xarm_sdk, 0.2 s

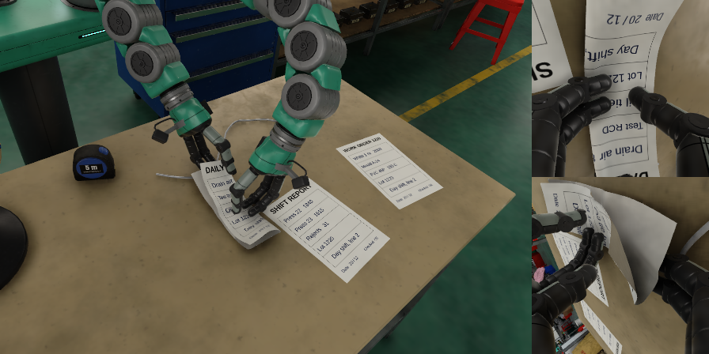R 711 56 40, 74 8 -67, -67 9 -73, 42, tips 0 -30 146, 12 29 147, -12 28 146. L 797 33 21, -9 -43 -90, -19 -88 44, 15, tips 0 16 146, 12 -16 146, -12 -16 146. Camera 1099 -372 602, -39 60 -70, 74 66 14
right.set_servo_cartesian([710.6, 56.3, 39.8, -132.4, 6.8, -90.1])
right.set_gripper_position(281)
right.move_thumb(0.0, -30.1, 145.6)
right.move_index(11.5, 29.0, 146.8)
right.move_middle(-11.5, 28.4, 146.2)
left.set_servo_cartesian([796.9, 32.8, 21.5, 153.7, 0.1, -12.0])
left.set_gripper_position(100)
left.move_thumb(0.0, 16.1, 145.5)
left.move_index(11.5, -15.9, 146.2)
left.move_middle(-11.5, -15.7, 146.3)

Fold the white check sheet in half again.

right.set_servo_cartesian([710.6, 56.4, 40.8, -132.3, 6.8, -90.1])
right.set_gripper_position(228)
right.move_thumb(0.0, -25.1, 145.6)
right.move_index(11.5, 24.0, 146.8)
right.move_middle(-11.5, 24.5, 147.2)
left.set_servo_cartesian([796.6, 33.7, 15.7, 153.7, 0.3, -11.9])
left.set_gripper_position(175)
left.move_thumb(0.0, 16.3, 145.6)
left.move_index(11.5, -27.9, 149.1)
left.move_middle(-11.5, -24.9, 149.5)
